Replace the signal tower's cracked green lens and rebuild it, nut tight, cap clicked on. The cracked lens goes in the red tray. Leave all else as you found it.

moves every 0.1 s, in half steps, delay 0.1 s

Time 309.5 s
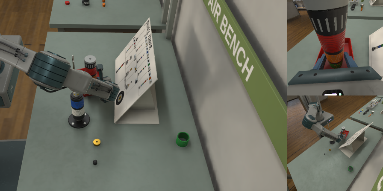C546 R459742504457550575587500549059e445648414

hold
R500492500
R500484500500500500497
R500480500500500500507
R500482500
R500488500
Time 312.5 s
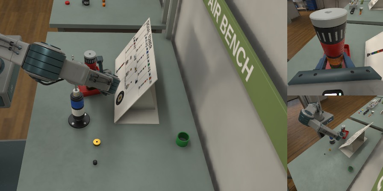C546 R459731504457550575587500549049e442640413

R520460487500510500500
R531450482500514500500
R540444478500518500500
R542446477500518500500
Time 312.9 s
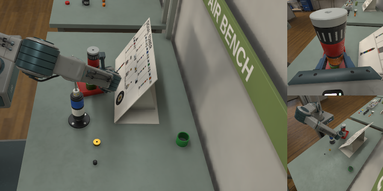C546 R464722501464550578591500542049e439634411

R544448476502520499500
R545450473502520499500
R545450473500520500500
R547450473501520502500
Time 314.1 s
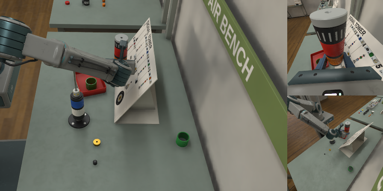C546 R495692482501550586600500499049e425616404

R557456457500522500500
R560458453502524499500
R565456449502524499500
R568456446500524500500
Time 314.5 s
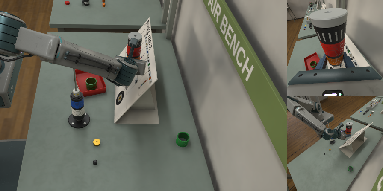C546 R507682473515550585598500482049e423612404

R572460441500526500500
R577464437499528498500
R582472433499528498500
R584482432500526500500
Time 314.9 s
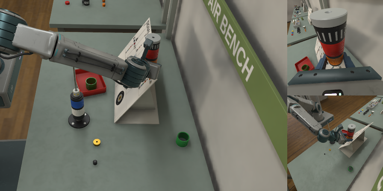C546 R523674460531550581593500464049e423611405

R580496438500524500500
R571510442500524500500
R561522451501522497500
R553530457499518498500
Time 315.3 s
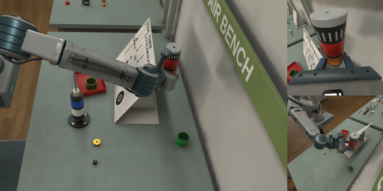C546 R539674447545550574586500448049e429616407

R546538466500516500500
R541542473500516500500
R532546479500514500500
R529546481499512498500
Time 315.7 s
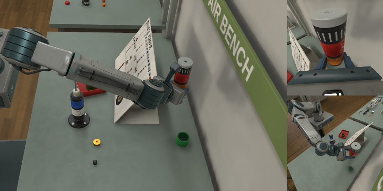C546 R549683440553550568579500439049e434625408

R527550481499512498500
R524552485500512500500
R523554488500512500500
R521556488500510500500
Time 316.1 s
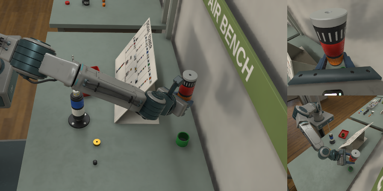C546 R554694436559550564573500432049e437633408

R519558489500510500500
R518562492500512500500
R519566494500512500500
R522570495499510498500
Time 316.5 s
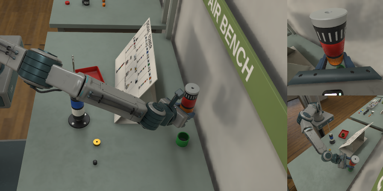C546 R558707434563550559568500427049e440642409

R524576494499512498500
R520580496500512500500
R515580495500512500500
R509574496500510500500
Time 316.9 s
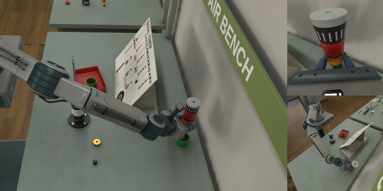C546 R563723433568550553562500421049e443655412

R505554498
R502534499
R500514500
hold
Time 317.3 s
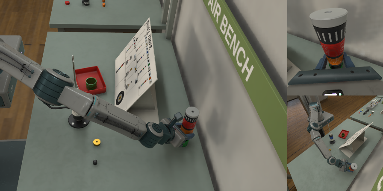C546 R564734433570550551559500419049e445666415

R500498500
hold
hold
hold
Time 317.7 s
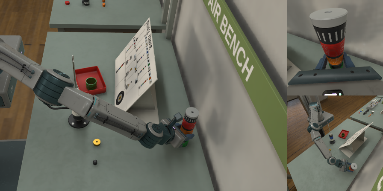C546 R564734433570550551559500419049e445666415

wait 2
R497506499
R495512498
R495516498
R497516497
R497514499
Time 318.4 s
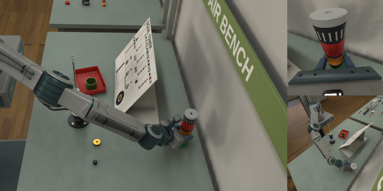C546 R563736433570550551559500419049e445668415

R500512500
hold
hold
hold
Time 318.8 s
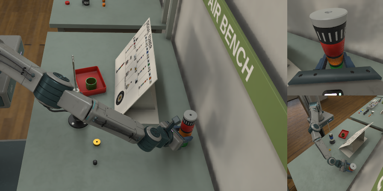C546 R563738432570549552559500419049e445670416

hold
hold
R498506501
R498502501
R500500500
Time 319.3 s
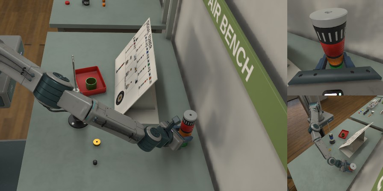C546 R563737432570549551559500419049e445670415

R499498498498500501500
R497496497
R494498496
hold
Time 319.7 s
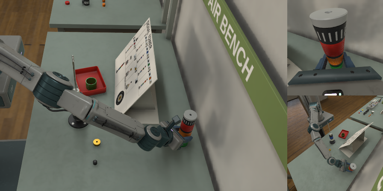C546 R563737432570550551559500419049e444668415

R497502499
R499504498
R499506498
R500506500
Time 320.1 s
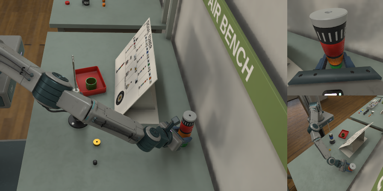C546 R562738432570550551559500419049e444669414

R500506500
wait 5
R500500500500500500500
hold
hold
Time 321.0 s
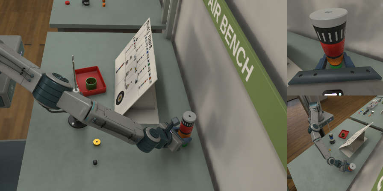C546 R563739432570550551559500419049e444670415

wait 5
R500500500500500500514
R500500500500500500510
hold
hold
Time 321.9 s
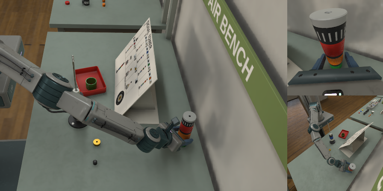C546 R563739432570550551559500419059e444670415

R500502500
R500510500
R498518501500500500497
R498522501500500500507
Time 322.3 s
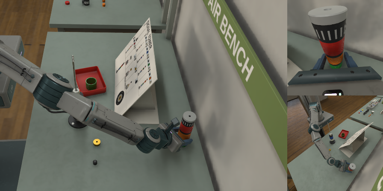C546 R562740432570550551559500419056e444671415

R500518500
hold
hold
R500500500500500500460
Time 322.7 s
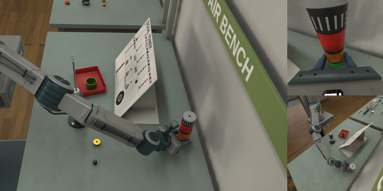C546 R562743432570550551559500419056e444674416

R500500500500500500460
R500502500500500500460
R500502500500500500490
R500502500500500500490
R500502500500500500490
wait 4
R500490500
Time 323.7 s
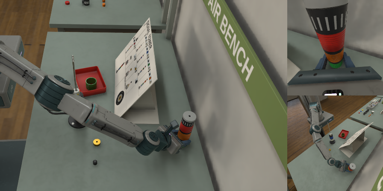C546 R562743432570550551559500419049e444674416

R498476501
R495452504500496500500
R490434507500490500500
R479428507500486500500
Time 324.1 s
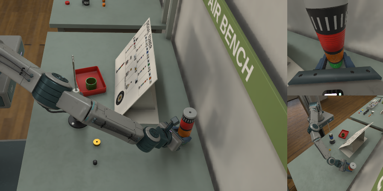C546 R562737432569550552561500421049e444669414

R471428509500484500500
R458426510500482500500
R449426514500482500500
R437424515500482500500
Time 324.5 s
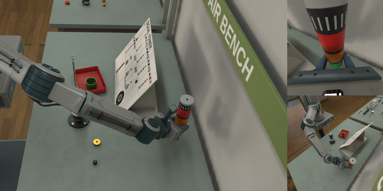C546 R555721434562550560569499428049e440655408

R427422517503482501500
R418424517503482501500
R415426516500482500500
R414426514500482500500
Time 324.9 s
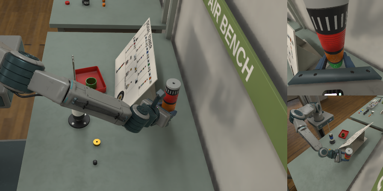C546 R539706438555550567578500437049e431638399

R414428514500484500500
R414430512500486500500
R412432513503486501500
R411434516503486501500
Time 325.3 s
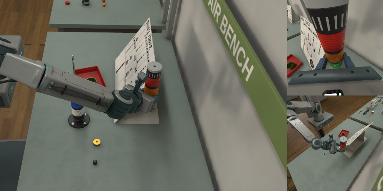C546 R521691440547551572584499446049e418621394

R411436518500488500500
R412438515500490500500
R412440515502490499500
R416442513503490501500e432440510
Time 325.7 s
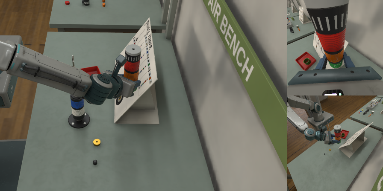C546 R502678444542551575588499452049e403608393

R418444512501492502500
R421448515500494500500
R422452517502494499500
R426456516502494499500
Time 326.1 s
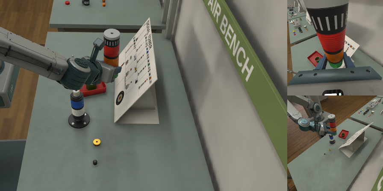C546 R485667447538551577590499456049e388595396

R428458515
R432460515503496501500
R435462511503496501500
R439466510
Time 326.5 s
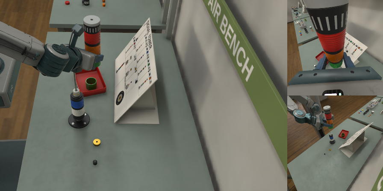C546 R470659450536550579591500459049e374586401

R441470511500498500500
R444476512
R450484511500498500500
R467498508
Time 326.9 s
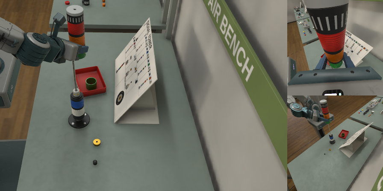C546 R458653452535551579592500460049e362580408

R483512505502498499500
R495530502
R498540501e514516478
R499538498
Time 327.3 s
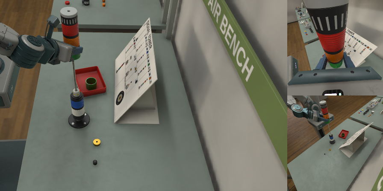C546 R454657454534550580592500461049e360580408

R499528498
R499514498
R500504500
hold
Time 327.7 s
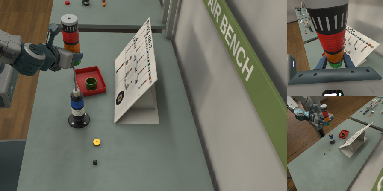C546 R454662453534550580592500461049e362583404

hold
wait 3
R500500500
R498504501
R498508501
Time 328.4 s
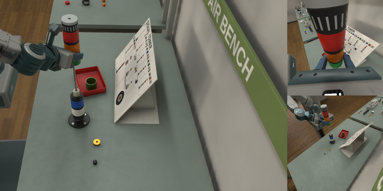C546 R454663453534550580592500461049e362583404

R498508501
R500508500
R500508500
R500508500
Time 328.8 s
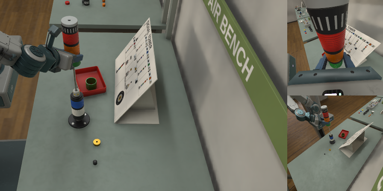C546 R454664454534550580592500461049e362584403

R500508500
R500508500
R499506498
hold
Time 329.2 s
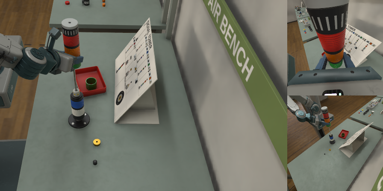C546 R454666454534550580592500461049e363585401

hold
R500500500
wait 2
R498508501
R498520501
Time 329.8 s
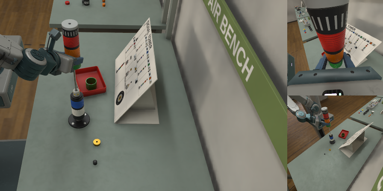C546 R454667453534550580592500461049e363585401

R500534500
R500544500
R500550500
R498550501
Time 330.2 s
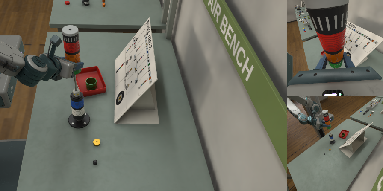C546 R454674454534550580592500461049e366590396

R498550501
R500550500
R500550500
R498550501
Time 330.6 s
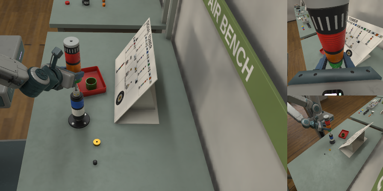C546 R454685454534550580592500461049e370598389

R498550501
R498550501
R500550500
R500548500
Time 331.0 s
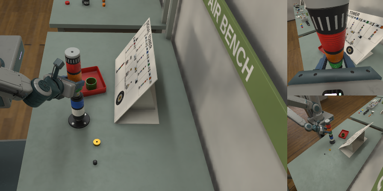C546 R454696454534550580592499461049e373607384

R500538500
R500526500
R500514500
R500508500
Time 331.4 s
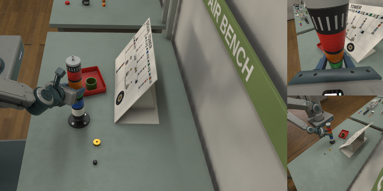C546 R454704454534550580592499461049e376614380

R500506500
hold
hold
R500502500498500501517
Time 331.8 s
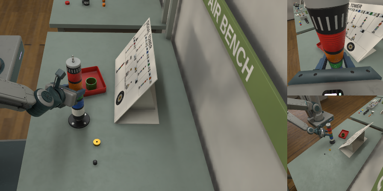C546 R454705454534550580592499461049e377615379

hold
hold
hold
hold
hold
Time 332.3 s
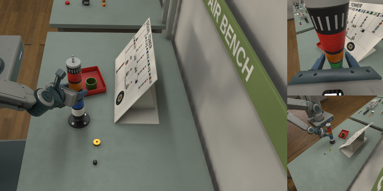C546 R454706454534550579592500461066e377615380

R494500487
R488502473e486490504
R480502454
R480502445498500501503
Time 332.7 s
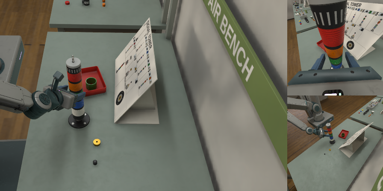C546 R452706450534550579592499461066e375614380

R492512447487498506500
R509526457474494511490
R530542465463492516500
R544552467455494518494
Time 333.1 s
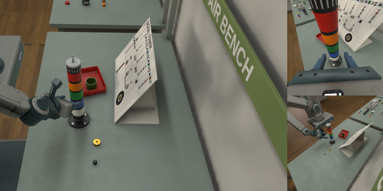C546 R452710439529562573593500463059e376608383

R557562466451496518500
R568568465451498518495
R571572464453500517500
R567570464455502516500
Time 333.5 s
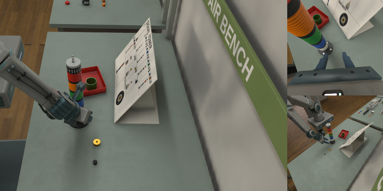C546 R464723432517585549594500466048e400601397

R553560467455504516500
R541550473454504519500
R526540480455506518500
R513534485458506514503
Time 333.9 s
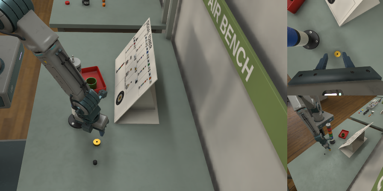C546 R475735425506598519593501464048e425601417

R501530488470504511500
R499528494481502506495
R497520497
hold
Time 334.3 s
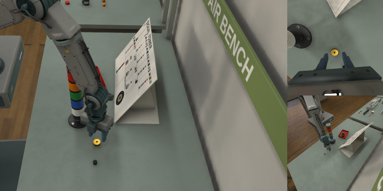C546 R476741424500600500592500461046e437604435

R497500499
hold
hold
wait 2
R498510501500500500503
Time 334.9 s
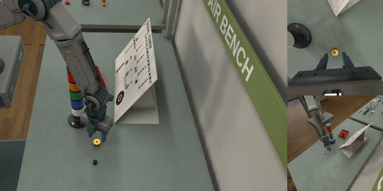C546 R475741423500600500592500461046e438604436

R497520499500500500497
R497528499
R499532498
R499530498
